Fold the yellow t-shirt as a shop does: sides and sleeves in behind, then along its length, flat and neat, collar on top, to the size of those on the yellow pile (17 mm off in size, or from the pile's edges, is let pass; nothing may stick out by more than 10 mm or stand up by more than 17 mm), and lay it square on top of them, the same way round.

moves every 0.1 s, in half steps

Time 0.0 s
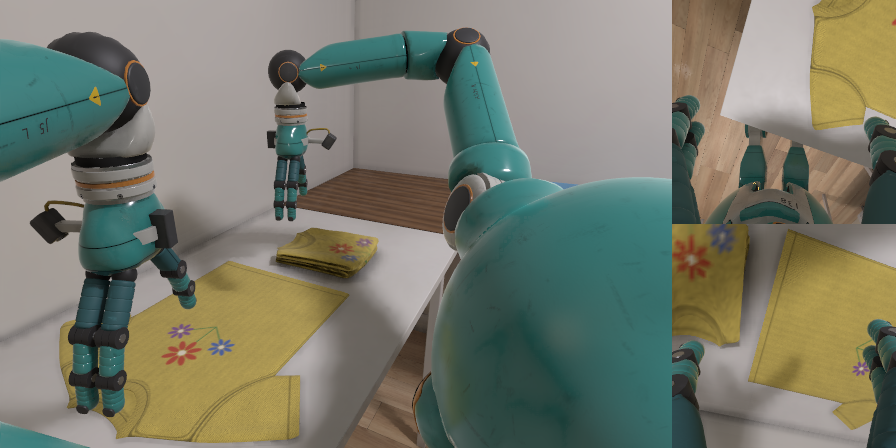C522 R482568441500600500486500401126t500425646i512574647m488574647e556505441 L457568334500600500514500599126t500575645i512426647m488426647e459519260

hold
R500494500 L500494500
R500482500e502476493 L500482500e498498501
R500466500501500502500e504454489 L502466499e500488503
R502454499e505444490 L502454499500500503500e503474503
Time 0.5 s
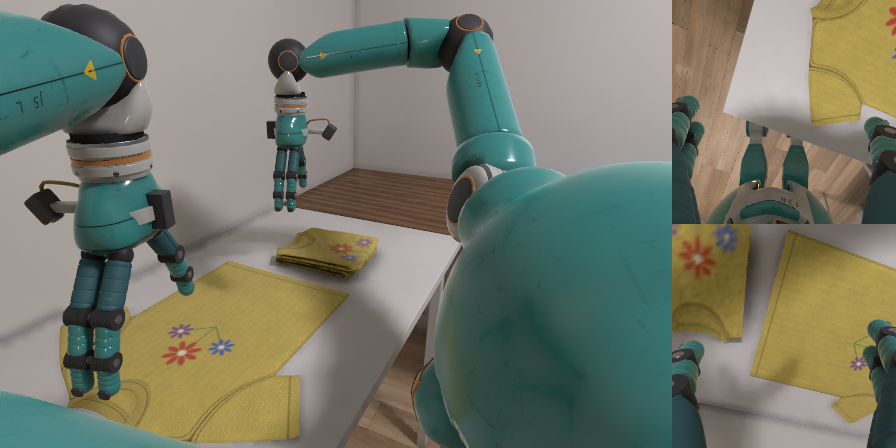C522 R482564441499600500486500401126t500425646i512574647m488574647e556500440 L457564334500600500514500599126t500575645i512426647m488426647e459518260

R503446500500500503500e506446492 L503446500500500503500e508464503
R501446502e506448495 L501444502e511460504
R500448500e503452497 L501448502e513456502
R502454499e503456500 L500454500501500502500e514458501
R502456499e503456500 L500458500e516458500
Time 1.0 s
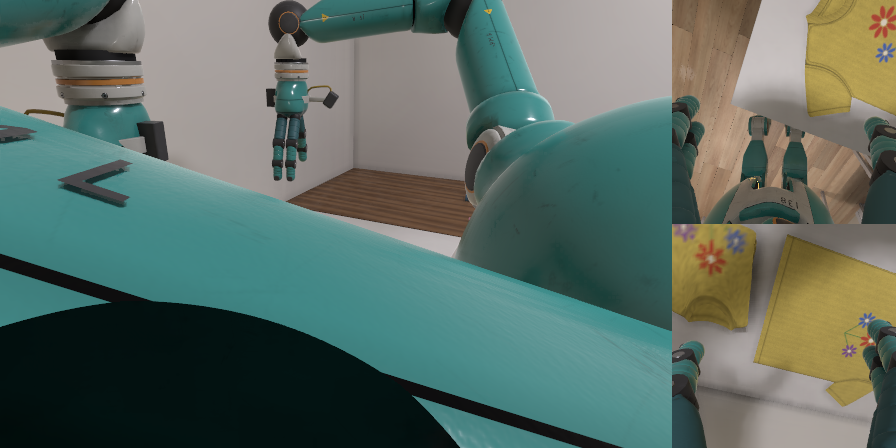C522 R482549441498600500486500401126t500425646i512574647m488574647e558486438 L457548334498600501514500599126t500575645i512426647m488426647e462507261

R501456502e504452499 L502456499e518454500
R501458502500500503500e505446493 L502456499e523454502
R500456500e502440485 L500456500e525454502
R502460499500500500500e497436476 L500462500e528456505
R500466500e491434468 L500468500e531462505
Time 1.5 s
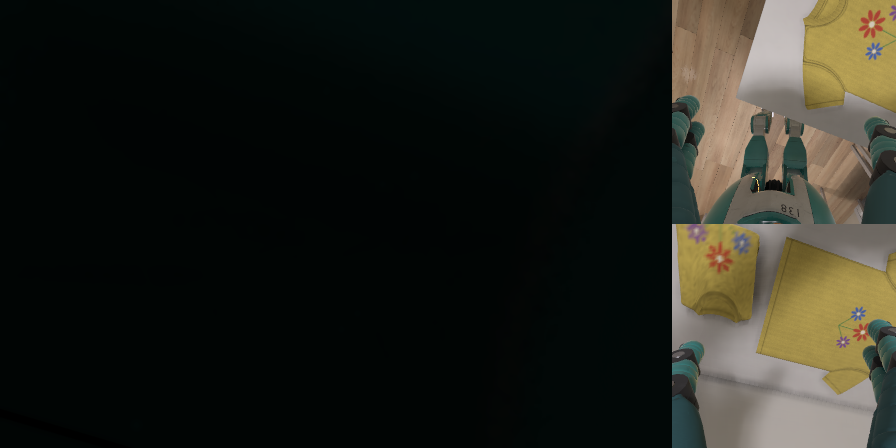C522 R482537441498600500486500401126t500425646i512574647m488574647e558471435 L458537334498600500514500599126t500575645i512426647m488426647e468494261

R497478500500500497500e483436462 L497478500499500498500e534468505
R496496501e477454464 L496496501500500497500e528484508
R496510501499500496500e479480479 L496512501499500496500
R498510501
hold
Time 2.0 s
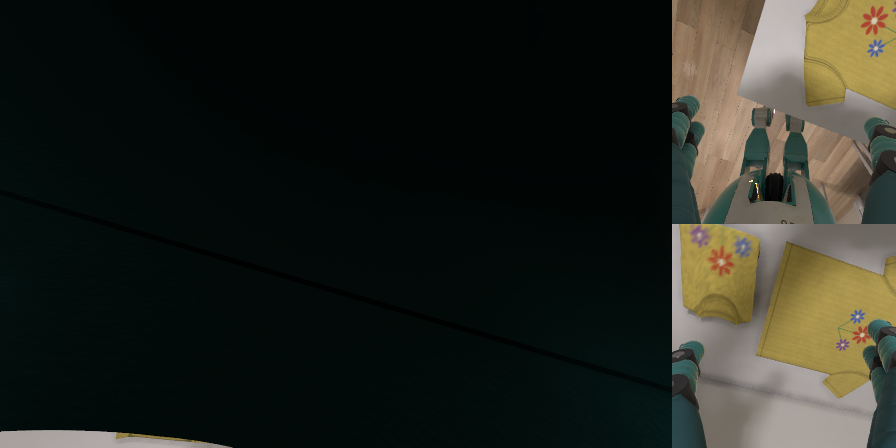C522 R482537441501600500486500401126t500425646i512574647m488574647e553461428 L457537334501600499514501599126t500575645i512426647m488426647e473491263

L500490500501500502500
hold
B501499497
B503494488
R498500501 B507486473
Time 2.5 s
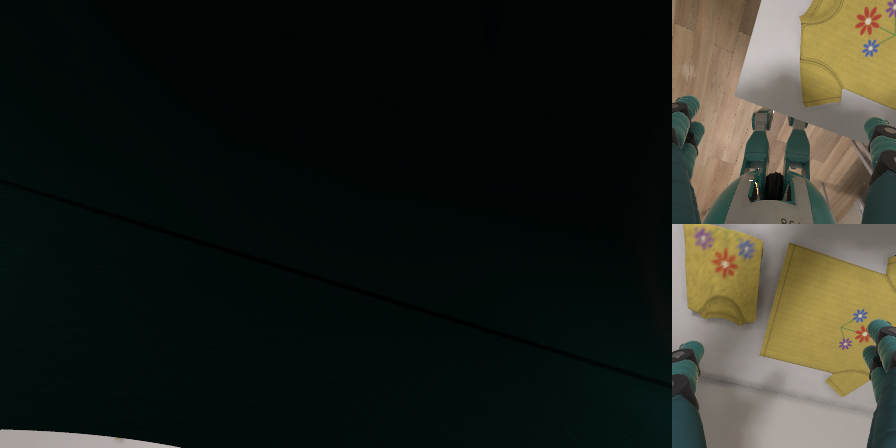C522 R484536444500600500484500401126t500425646i512574647m488574647e554461429 L457536337500600500516500599126t500575645i512426647m488426647e472491264

B510478457
R500502508 B513472444
B515468437
B515467436
B514469439
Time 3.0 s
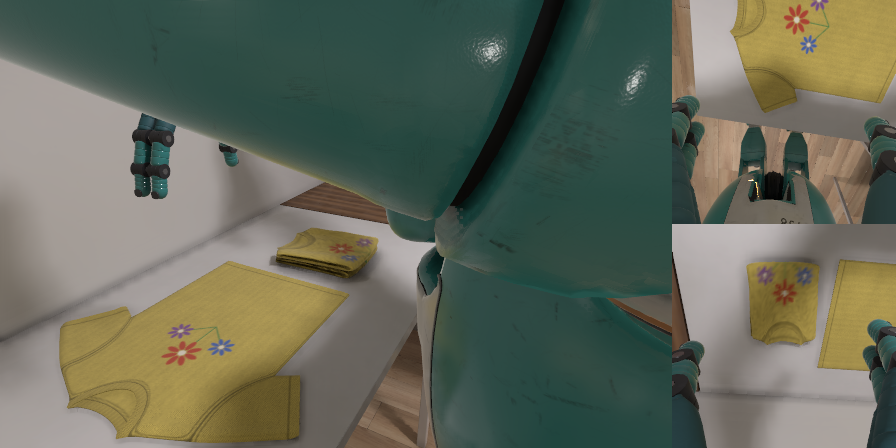C522 R509536476500600500463500407126t500425646i512574647m488574647e574461445 L460536378500600500537500593126t500575645i512426647m488426647e460491300

B512473447
L502498497 B510479458
B506487473
B503495488
hold
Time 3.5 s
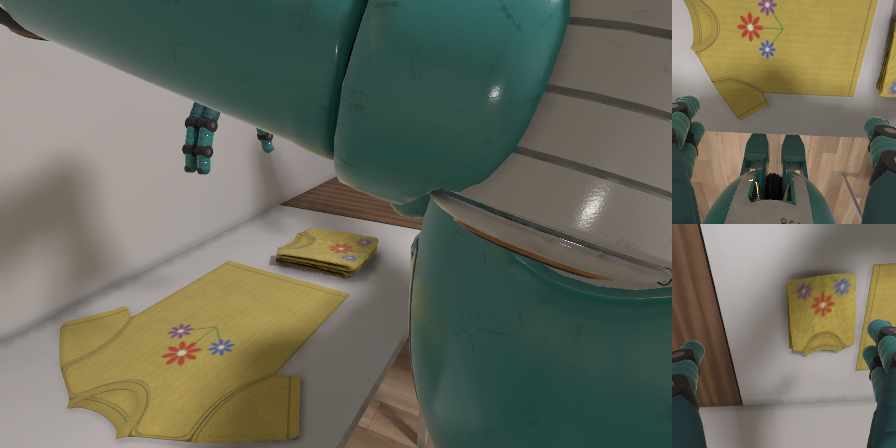C522 R526536490500600499453499412126t500425646i512574647m488574647e589461453 L465536398500600499547500588126t500575645i512426647m488426647e456491325

hold
hold
hold
hold
hold
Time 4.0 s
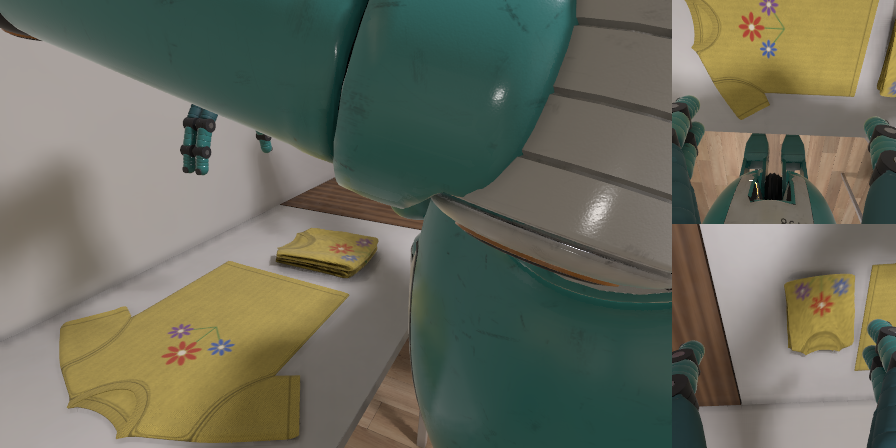C522 R525536489500600500453500412126t500425646i512574647m488574647e588461453 L465536397500600500547500588126t500575645i512426647m488426647e456491324

hold
L500500500 E502502
E519515
E549539
R500500500 E582565
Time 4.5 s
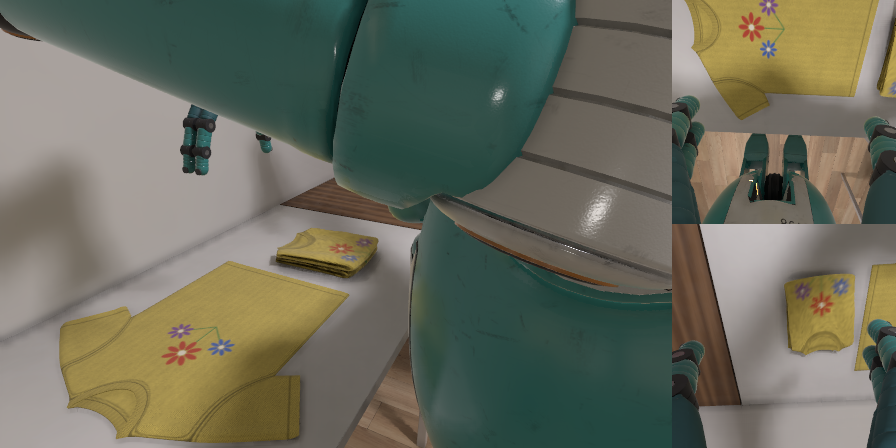C522 R525536489500600500453500412126t500425646i512574647m488574647e588461453 L465536397500600500547500588126t500575645i512426647m488426647e456491325

E603583
E605584
E588570
E555544
hold
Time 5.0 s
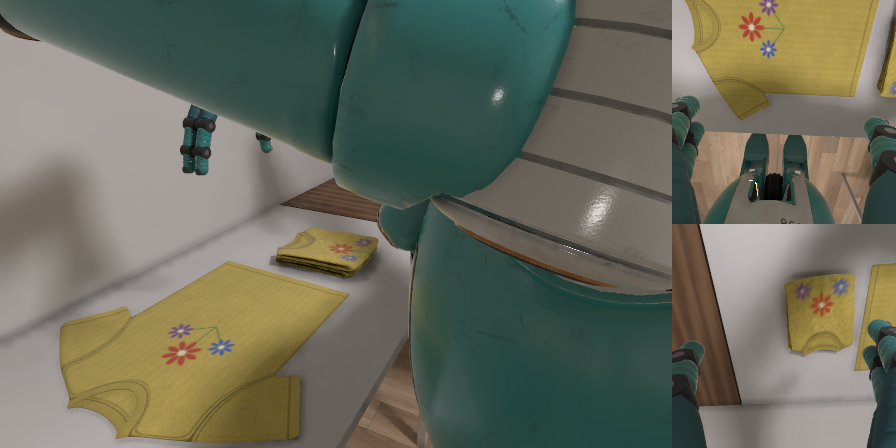C522 R525536489500600500453500412126t500425646i512574647m488574647e588461453 L465536397500600500547500588126t500575645i512426647m488426647e456491325

hold
hold
hold
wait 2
L498508492500492500500t500499500i500501500m500501500
L494516485500484500500t500495502i500504502m500504502
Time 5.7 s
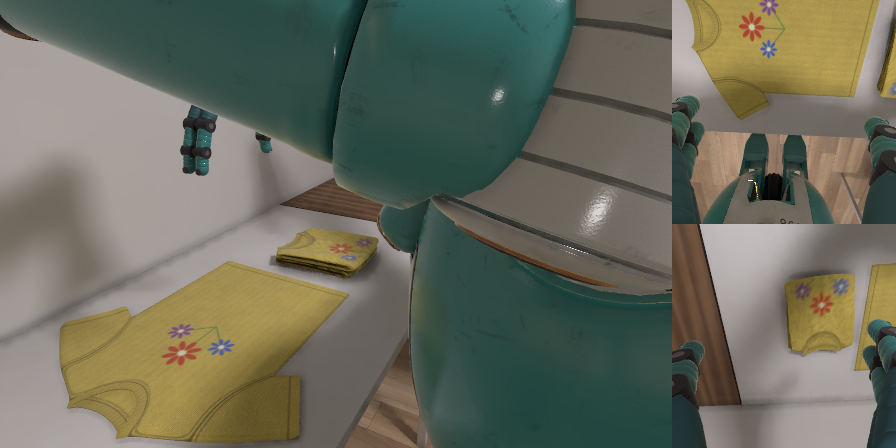C522 R525536489500600500453500412126t500425646i512574647m488574647e588461453 L465536397500600500547500588126t500575645i512426647m488426647e456491324

L490522480500480500500t500498500i500502500m500502500
L488522477500478500500t500496501i500504501m500504501
L490524476500476500500t500499499i500501499m500501499
L489528474500472500500t500496501i500502501m500502501
L488532472500470500500t500488503i500508502m500508502
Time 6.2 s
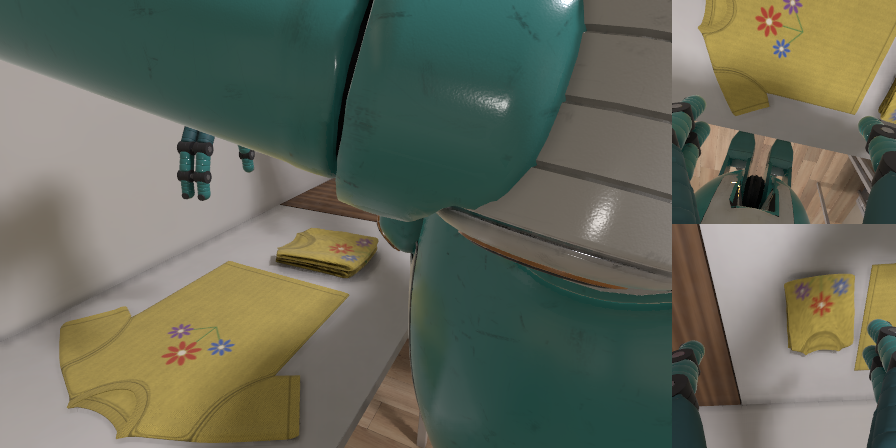C522 R525536489500600500453500412126t500425646i512574647m488574647e588461453 L462543391500600500525500597123t500570646i512430647m488430647e452494317

L487534471500470500500t500497499i500503499m500503499
L488536468500468500500
L486536469500466500500t500502497i500500498m500500498
L485538467500464500500t500500499
L487538466500464500500t500495501i500505501m500505501
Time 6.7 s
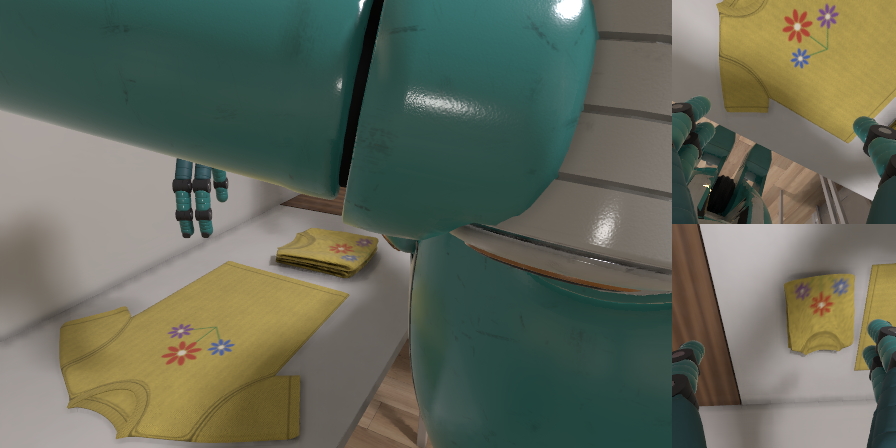C522 R525536489500600500453500412126t500425646i512574647m488574647e588461453 L458553382500600500493500600114t500566645i512435647m488435647e449498308

L488536463500464500500t500498500i500503500m500503500
L486536464500464500500t500496501i500503501m500503501
L485540463500464500500t500489501i500508501m500508501
L486540464500464500500t500498500i500503500m500503500
L484538465500464500500t500499499
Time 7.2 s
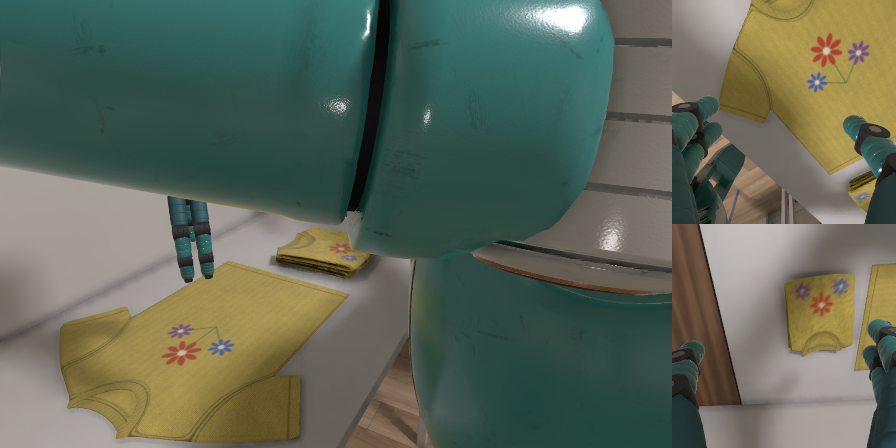C522 R525536489500600500453500412126t500425646i512574647m488574647e588461453 L455563373500600500460500592098t500557647i512442648m488442648e447503298

L485538467500464500500t500502499i500501499m500501499
L485538467500464500500t500499499i500502499m500502499
L484536470500466500500t500497499i500503499m500503499
L484534470499468498500t500496500i500504500m500504500
L484532470500468500500t500496500i500505500m500505500
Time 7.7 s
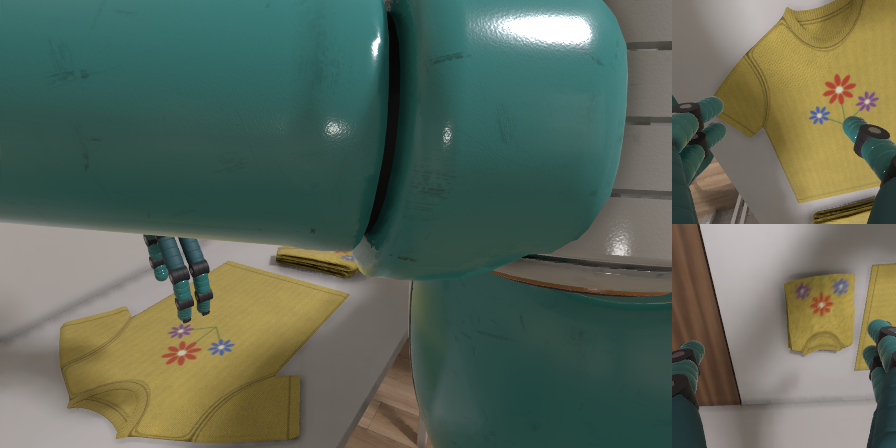C522 R525536489500600500453500412126t500425646i512574647m488574647e588461453 L451573365500600500435500576096t500557645i512444647m488444647e446507290

L487532471500470500500i500505500m500505500
L489530470500472500500t500497500i500505500m500505500
L488526472500474500500
L490522476500476500500t500497500i500503500m500503500
L493520481500480500500t500497500e502500486
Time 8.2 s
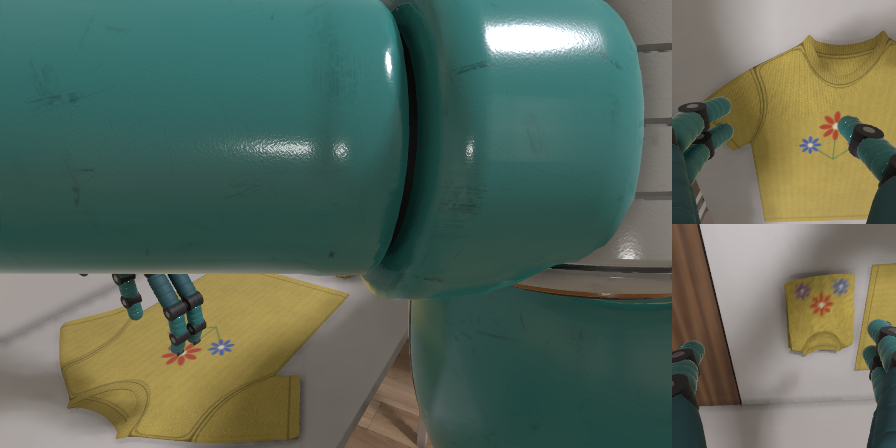C522 R525536489500600500453500412126t500425646i512574647m488574647e588461453 L447581356500600500416500554085t500553645i512451647m488451647e447510283

L493518483500484500500t500497500
L495512491500490500500t500497500i500504500m500504500
Lt500493500i500507500m500507500
L500500500t500499500i500501500m500501500
Li500498500m500498500
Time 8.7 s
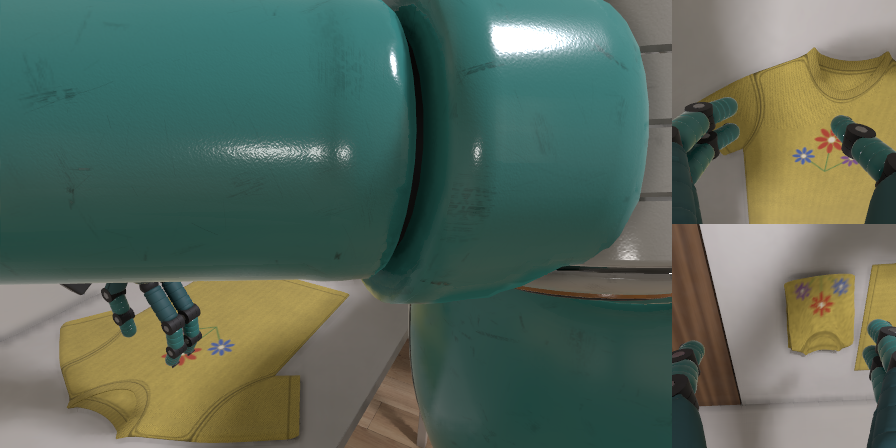C522 R525536489500600500453500412126t500425646i512574647m488574647e588461453 L446584354500600500412500547074t500547645i512456647m488456647e447510281

hold
R503500501
R507500505
R514500511501500502500
R522500516
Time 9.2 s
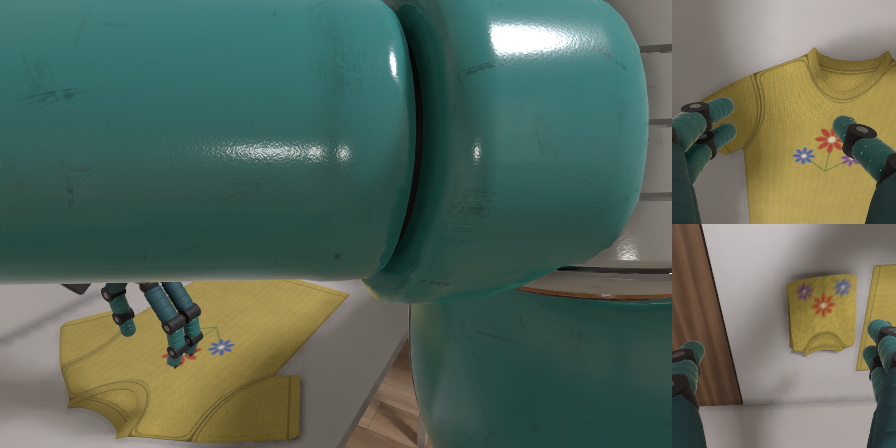C522 R526536490500600500453500412126t500425646i512574647m488574647e590462453 L446584354500600500412500547079t500549645i512453647m488453647e447510281

R528500519499502503500
R534502523500502504500
R539508523498500505500
R543514523498498505500
R542522521498496505500
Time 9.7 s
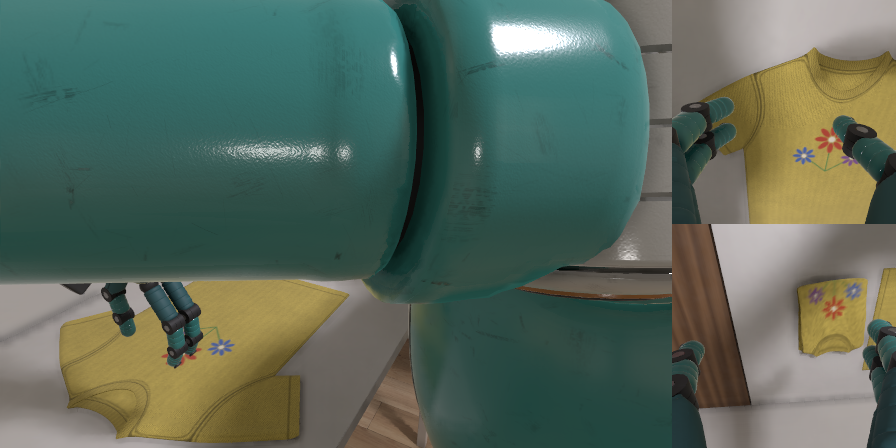C522 R536538496495600499453497412126t500425646i512574647m488574647e601466456 L446584354500600500412500547079t500549645i512453647m488453647e447510281

R541530519496496505500
R537540515494494505500e543544523
R529548508492490506500e544558529
R520558499492486506500e536564531
R507566492491482505500e526566529
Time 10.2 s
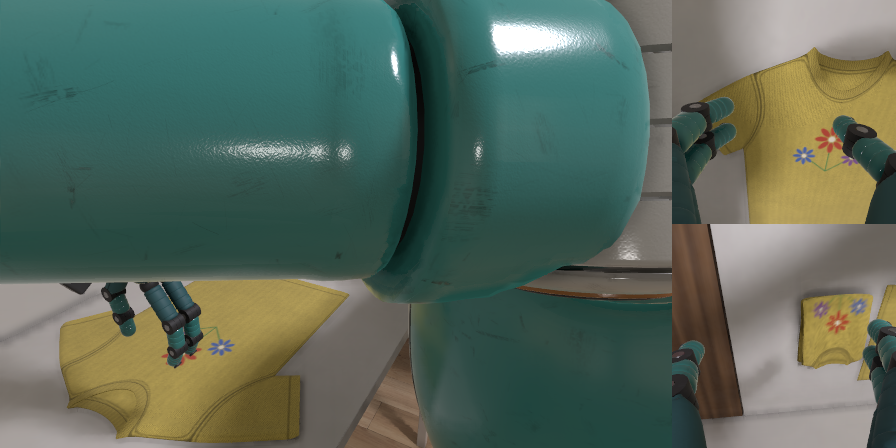C522 R545547499490599493459490409126t500425646i512574647m488574647e612479462 L446584354500600501412500547079t500549645i512453647m488453647e447510281

R493572481491478505500e514570531
R478576471489474506500e503574532
R465572462489470506500e493576535
R453574452491466505500e477574534
R437564443494462505500e462566531
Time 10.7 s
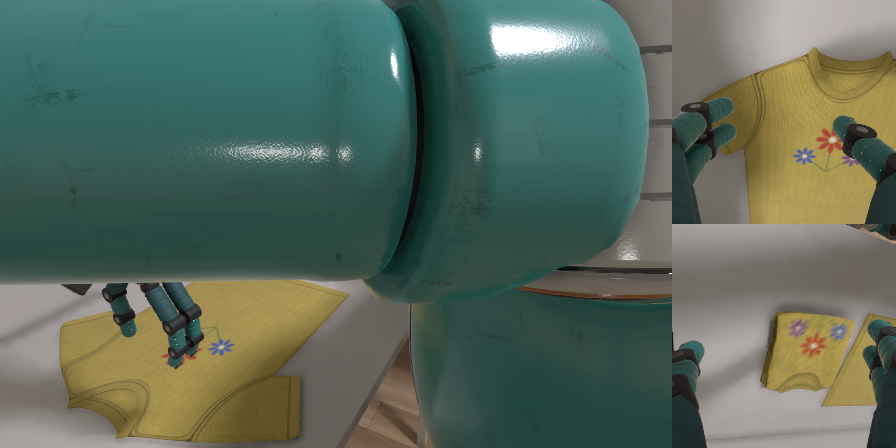C522 R538569490488597481486479403126t500425646i512574647m488574647e612499471 L446584354500600500412500547079t500549645i512453647m488453647e447511281

R430560435496458505500e449564528 Le496504497
R424554427498454505500e437558526
R418536425502452508500e433544519
R423534421503452505500e422538515
R426530419505450502500e416530512
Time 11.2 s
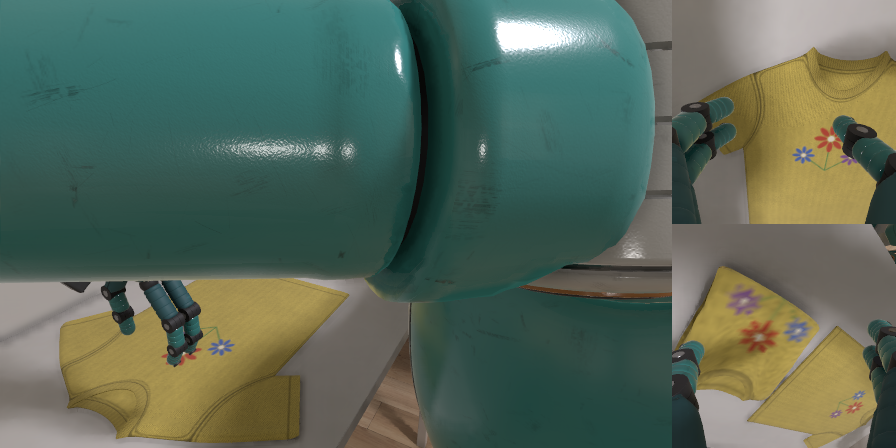C522 R517582471494597476529478407126t500425646i512574647m488574647e594513478 L446583354500600500412500547079t500549645i512453647m488453647e447510281

R428518422509452504500e415518506
R435510426512454505500e419510499
R442504427512454505500e419502497
R450502434513456503500e424496492
R454500443513460503500e429492489
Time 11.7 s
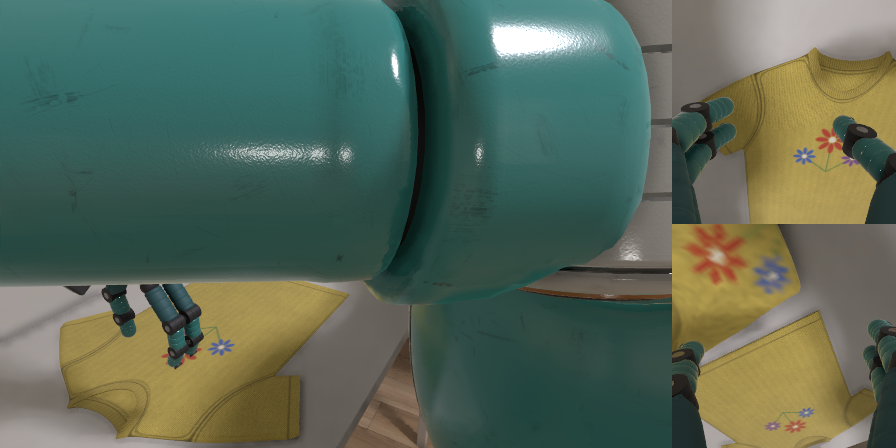C522 R501585451500599485567488427126t500425646i512574647m488574647e572516478 L446584354500600500412500547079t500549645i512453647m488453647e447511281

R460494449513464504500e437486487
R470500455513468503500e443488486
R474494464513474503500e453486488
R478492471511478503500e462486488
R484498477508482503500e469490489
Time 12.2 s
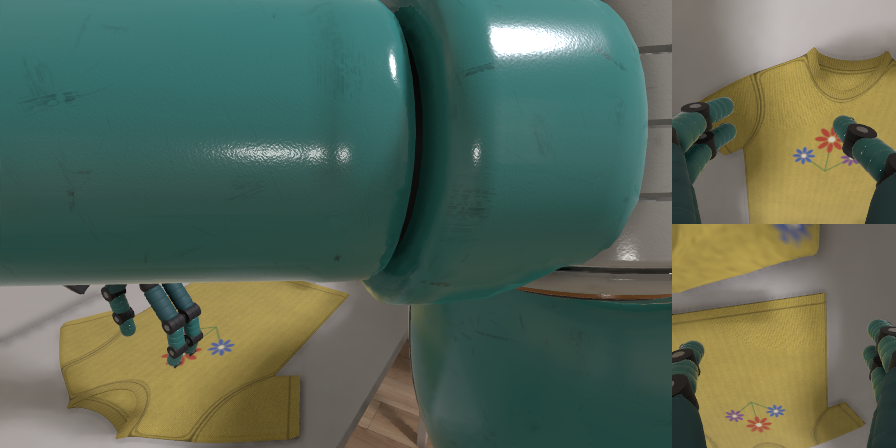C522 R492584441501600496584497446126t500425646i512574647m488574647e557512475 L446584354500600500412500547079t500549645i512453647m488453647e447511281

R489496483505488502500e479490490
R495498491504492500500
R498500496
hold
hold
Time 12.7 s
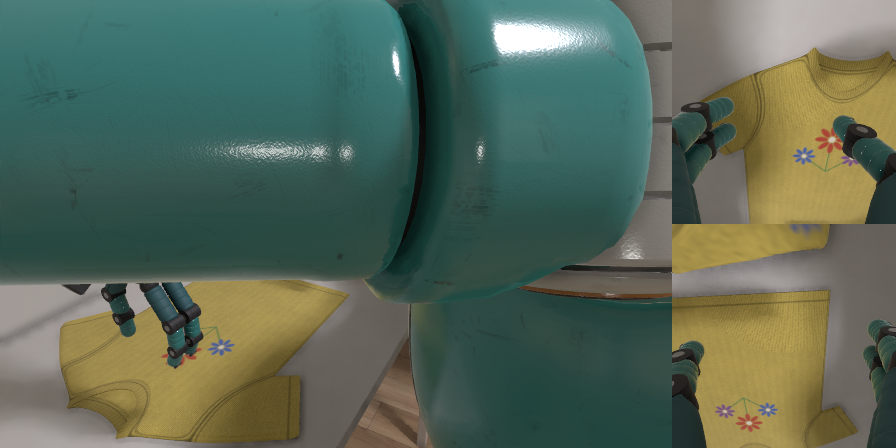C522 R490583438500600500589500454126t500425646i512574647m488574647e554511473 L446584354500600500412500547079t500549645i512453647m488453647e447511281

R500506500t500502500i500498500m500498500 L500506500t500499500
R500512500t500504501i500497501m500497501 L500514500i500501500m500501500
R500522500t500503500i500497500m500497500 L500522500t500495500i500503500m500503500
R498528501t500508500i500492500m500492500 L500528500t500497500
R498538501t500507501i500499500m500499500 L500536500t500495500i500504500m500504500
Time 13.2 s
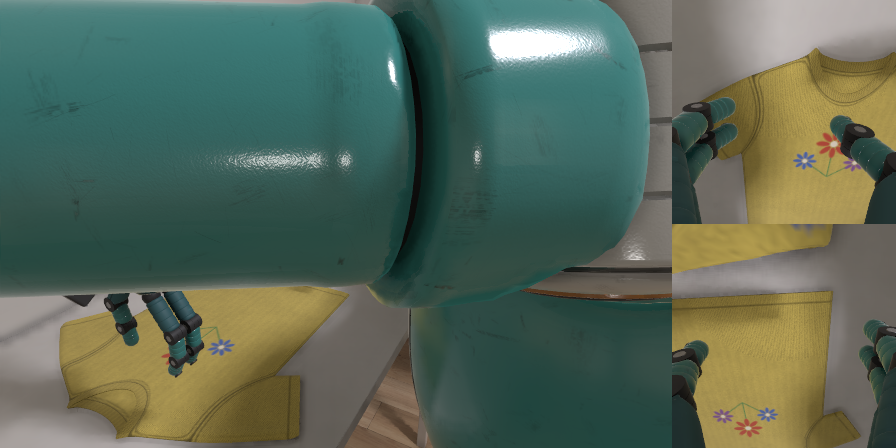C522 R490588438500600500588500453122t500430646i512569647m488569647e554513473 L446588354500600500412500547074t500546645i512454647m488454647e447513281

R498542501t500509503i500494502m500494502 L500540500t500490500i500509500m500509500
R500546500t500503499i500496499m500496499 L500544500t500496500i500504500m500504500
R500546500t500507498i500490499m500490499 L500548500t500494500i500505500m500505500
R500548500 L498548501t500499500
R499550498t500507499i500490499m500490499 L498546501t500494500i500504500m500504500
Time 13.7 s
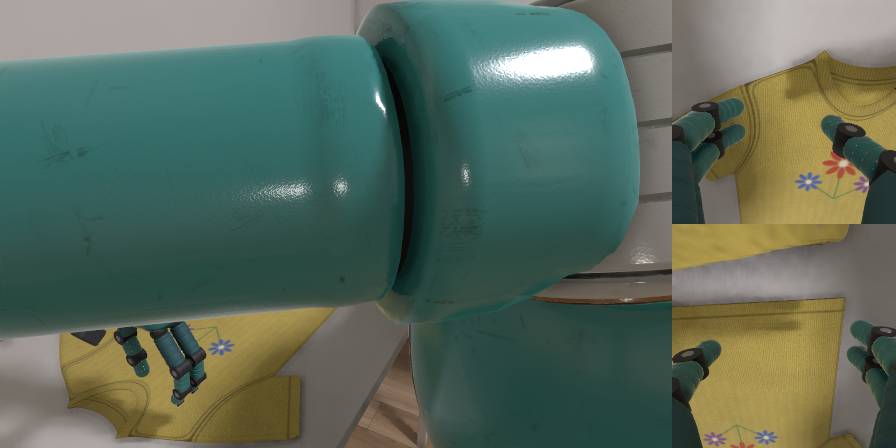C522 R490600438500600500588500453101t500441646i512559647m488559647e552520472 L446600354500600500412500547060t500538645i512461647m488461647e447520283

R499548498t500506500i500489500m500489500 L498544501t500498500
R500542500t500506500i500488500m500488500 L500542500t500495500i500504500m500504500
R500536500t500507500i500488500m500488500 L499538498t500490498i500509499m500509499
R500530500t500507500i500488500m500488500 L499532498t500498500i500501500m500501500
R500522500t500507500i500488500m500488500 L500522500t500496499i500504499m500504499
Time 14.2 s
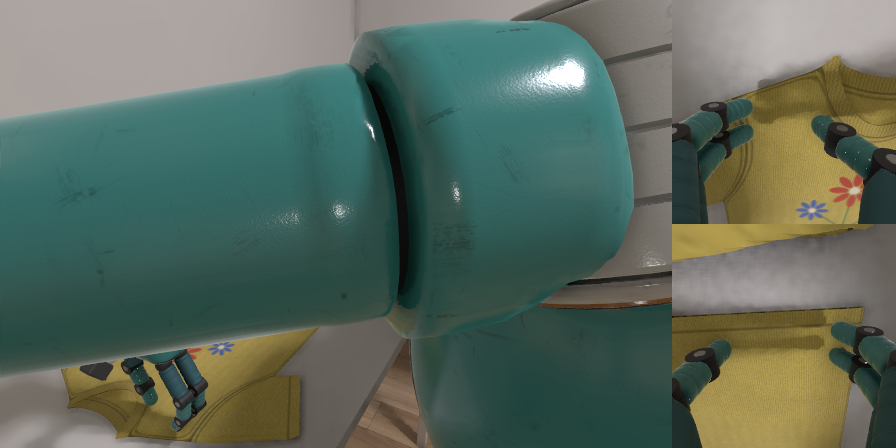C522 R490611438500600500588500453076t500450645i512543647m488543647e551526471 L446611354500600500412500547045t500530645i512468646m488468646e447526284

R500516500t500508500i500490500m500490500 L500514500t500504501i500499501m500499501
Rt500508500i500495500m500495500
R500502500t500509500i500496500m500496500
Ri500499500m500499500
Rt500506499i500493499m500493499 Lt500501500
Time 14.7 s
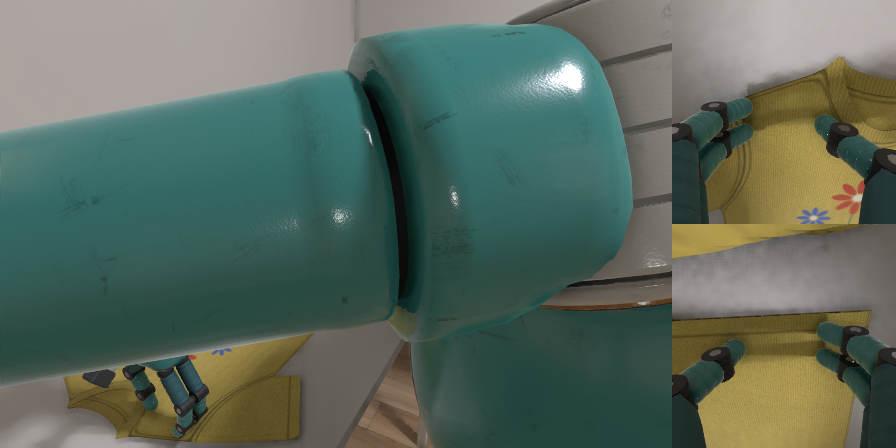C522 R490613438500600500588500453057t500460646i512534647m488534647e551527471 L446613354500600500412500547049t500533646i512467647m488467647e447527284

Rt500503500i500499500m500499500
Rt500505499i500496499m500496499 L500502500
R500502500t500502500i500502500m500502500 L500504500
R502504499 L501506502
R502504499 L499506503
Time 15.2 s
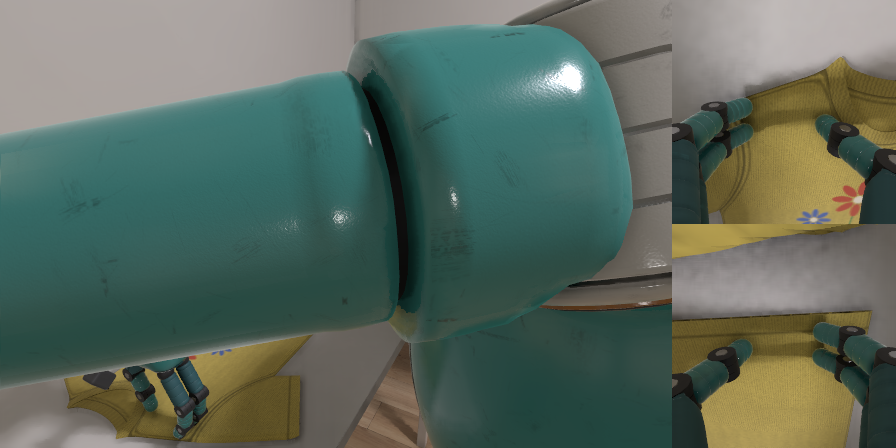C522 R490613438500600500588500453048t500466645i512531646m488531646e551528471 L446613354500600500412500547050t500534646i512467647m488467647e447528285

R500504500 L498506501
R498506501 L500506500
L500506500
R501502502
L500506500i500500499m500500499
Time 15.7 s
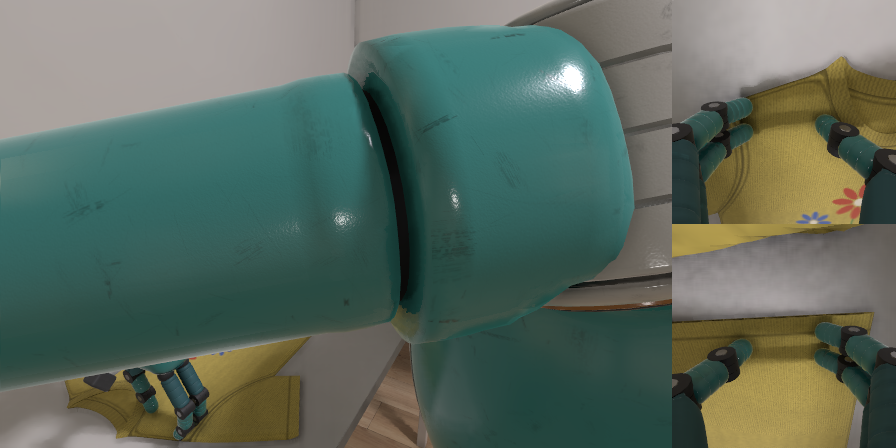C522 R490614438500600500588500453050t500466645i512532646m488532646e551528471 L446614354500600500412500547050t500534646i512467647m488467647e447528285

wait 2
Ri500501501m500501501
R500502500 Lm500500501
R498504501
Rt500503500i500498500m500498500 Lt500498500i500502500m500503501
R500504500t500505499i500496499m500496499 Lt500495499i500503500m500503500
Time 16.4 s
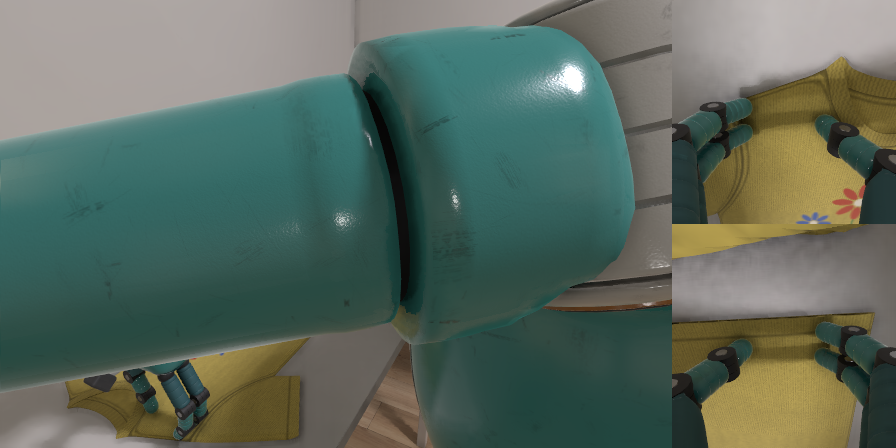C522 R490614438500600500588500453050t500466645i512533647m488533647e551528471 L446614354500600501412500547050t500534645i512467646m488467646e447528285

Rt500510498i500492498m500492498 Lt500489498i500508499m500507499
Rt500513497i500489498m500489498 Lt500486497i500510499m500510499
Rt500512497i500489498m500489498 Lt500486497i500511498m500511498
Rt500509499i500492499 Li500508499m500509499
Rt500504500i500495500m500495500 Lt500496500
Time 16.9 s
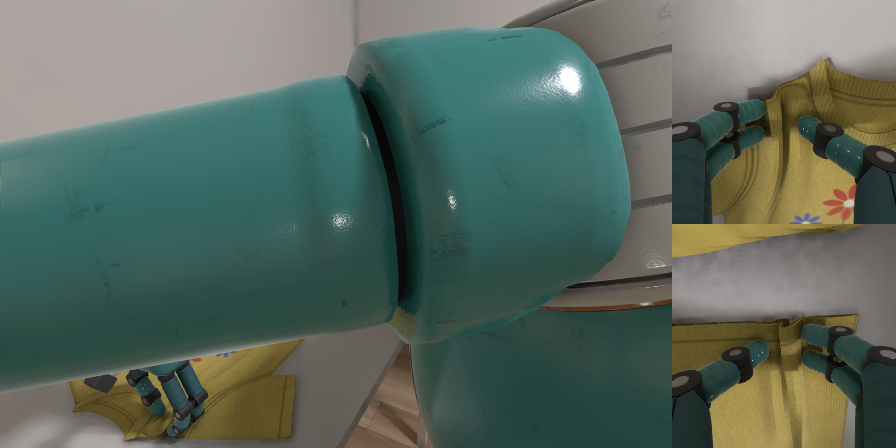C522 R490615438500600500588500453025t500479642i512522644m488522644e551528471 L446615354500600500412500547025t500519642i512477645m488477645e447529285

Rt500500502i500498501m500498501 Lt500500501i500502501m500502501
Ri500500501 Lt500502502i500500501
Rt500497502i500501501m500501501 Lt500503502i500499501m500499502
Rt500496502i500503502m500503502 Lt500505503i500497502m500496502
Rt500496502i500504502m500504502 Lt500506502m500497502
